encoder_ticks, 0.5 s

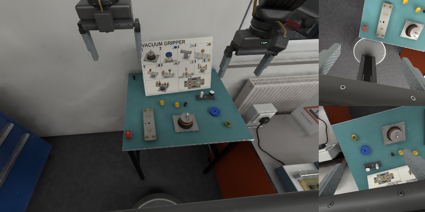R joints 139 38 -120 114 -78 35 160, 464 -290 356, 0 0 -100, 0 100 0, 110. L joints 152 0 -139 96 -35 57 -173, 494 80 420, 0 0 -100, 0 -100 0, 110. Torso joints 760. Base. Camera 129 -6 630, 63 -5 -78, -9 -100 0
3624,2476,687,3342,1165,2445,3868,110,3779,2050,466,3146,1654,2697,85,110,760,0,0,2048

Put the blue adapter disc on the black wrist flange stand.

3622,2473,685,3336,1163,2445,3864,110,3776,2049,464,3141,1655,2698,82,110,760,12,0,2087
